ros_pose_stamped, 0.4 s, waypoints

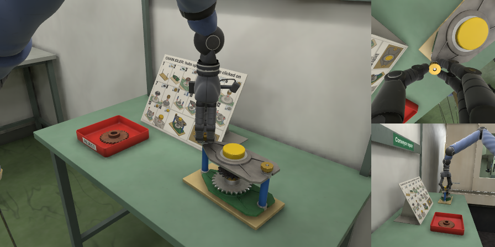R 301 -717 154, 0 1 -100, -100 3 0, 18, tips 0 -20 176, 15 21 177, -15 20 177. Base. Camera -477 -731 562, 90 8 -44, 9 -100 0
pose: {position: {x: 0.3014, y: -0.7173, z: 0.1544}, orientation: {x: -0.698, y: 0.716, z: 0.004, w: 0.001}}
gripper: {position: 0.0177}
thumb: {thumb_x: 0.0000, thumb_y: -0.0196, thumb_z: 0.1755}
index: {index_x: 0.0152, index_y: 0.0208, index_z: 0.1773}
middle: {middle_x: -0.0152, middle_y: 0.0205, middle_z: 0.1774}
base: {forward: 0.0000, left: 0.0000, turn_left: 0.000}

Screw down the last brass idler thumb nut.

pose: {position: {x: 0.2999, y: -0.7201, z: 0.1548}, orientation: {x: -0.367, y: 0.930, z: 0.002, w: 0.001}}
gripper: {position: 0.0029}
thumb: {thumb_x: 0.0000, thumb_y: -0.0009, thumb_z: 0.1676}
index: {index_x: 0.0152, index_y: 0.0052, index_z: 0.1714}
middle: {middle_x: -0.0152, middle_y: 0.0049, middle_z: 0.1717}
